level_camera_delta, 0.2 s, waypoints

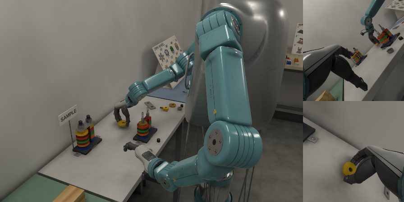R -147 681 1170, 0 100 0, -71 -1 70, 49, tips 15 11 125, 21 74 126, 4 75 126. L -57 628 783, -41 77 49, 49 64 -59, 96, tips 15 12 123, 21 -106 124, 4 -106 125. Base. Camera 710, 0 44 90, 100 0 0

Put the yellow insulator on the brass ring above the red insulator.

R500484499500500500485t500504500i500497500m500498500 L500500500 B500500500
